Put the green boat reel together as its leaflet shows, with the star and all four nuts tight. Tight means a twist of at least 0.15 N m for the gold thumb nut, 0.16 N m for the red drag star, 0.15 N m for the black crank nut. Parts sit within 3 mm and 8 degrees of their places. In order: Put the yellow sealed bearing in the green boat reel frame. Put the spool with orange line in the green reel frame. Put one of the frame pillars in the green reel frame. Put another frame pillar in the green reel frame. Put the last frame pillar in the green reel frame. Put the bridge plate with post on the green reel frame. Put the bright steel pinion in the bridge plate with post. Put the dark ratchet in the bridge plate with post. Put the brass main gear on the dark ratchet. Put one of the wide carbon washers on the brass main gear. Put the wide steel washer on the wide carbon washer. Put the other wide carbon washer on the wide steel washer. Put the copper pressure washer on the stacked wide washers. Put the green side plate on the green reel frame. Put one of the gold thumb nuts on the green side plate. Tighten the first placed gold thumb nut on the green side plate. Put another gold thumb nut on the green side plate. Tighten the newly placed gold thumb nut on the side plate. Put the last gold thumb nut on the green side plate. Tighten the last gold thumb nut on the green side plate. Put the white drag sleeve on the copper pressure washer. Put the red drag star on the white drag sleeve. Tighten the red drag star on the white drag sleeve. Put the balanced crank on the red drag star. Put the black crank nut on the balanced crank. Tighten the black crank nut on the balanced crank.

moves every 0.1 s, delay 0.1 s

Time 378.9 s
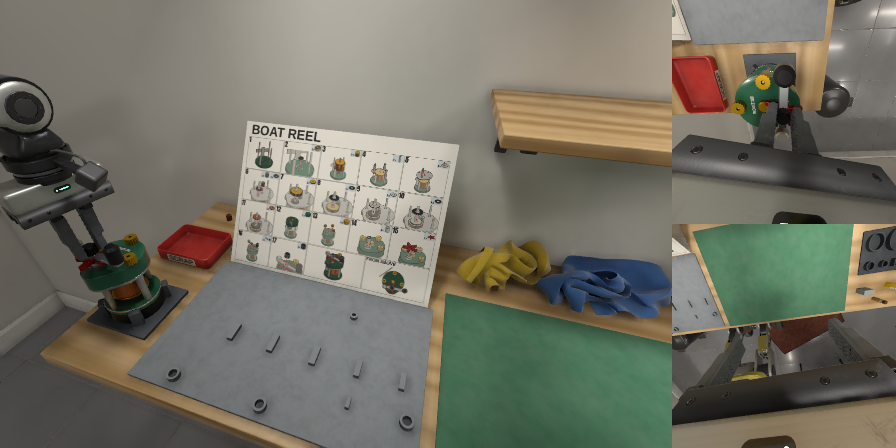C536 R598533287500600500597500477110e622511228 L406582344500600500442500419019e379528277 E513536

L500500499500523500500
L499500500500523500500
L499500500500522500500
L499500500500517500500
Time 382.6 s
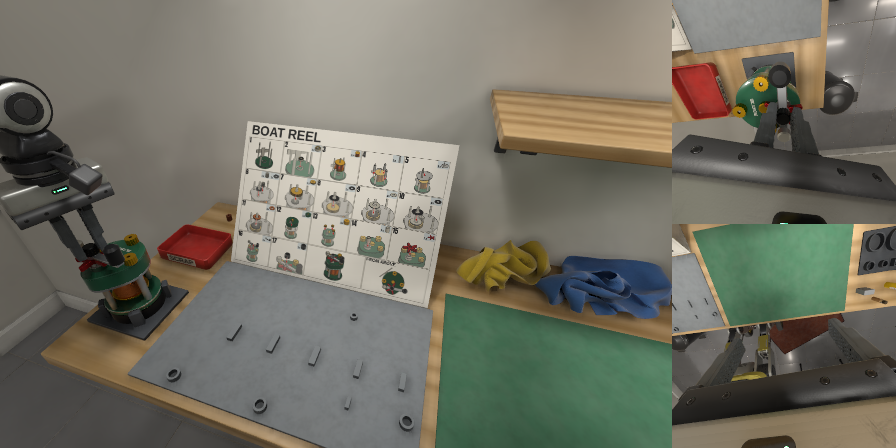C536 R598534287500600500597500477110e622511228 L406583344500600500435500424019e379529277 E513536

L500500499500523500500e500497499
L500500499500522500500
L499500500500517500500
L500500501500508500500
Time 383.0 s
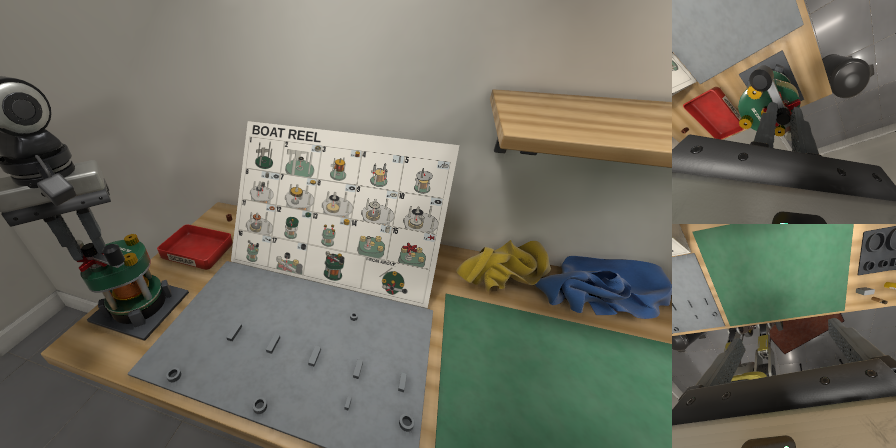C536 R598534287500600500597500477110e622511228 L406583344500600500414500450019e379528276 E513536

L500500501
hold
hold
L500500501500506500500
L500500500500511500500
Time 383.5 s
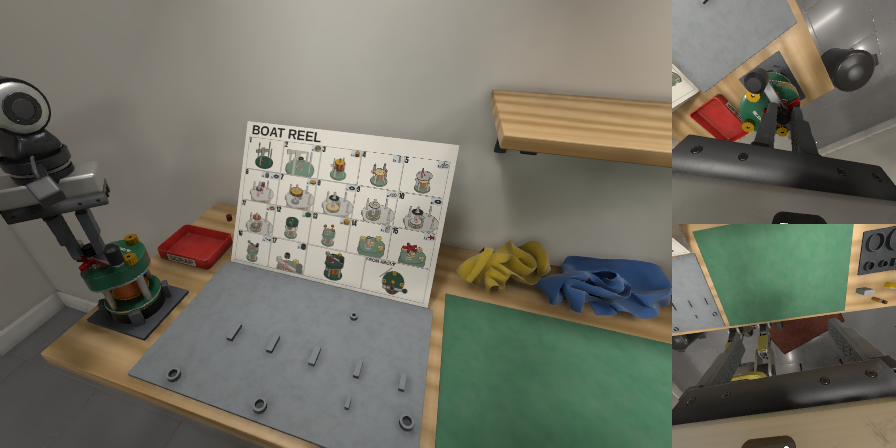C536 R598534287500600500597500477110e622511228 L405583344500600500410500456019e379528276 E513536

L500500500500508500500
hold
hold
L500500500500501500515
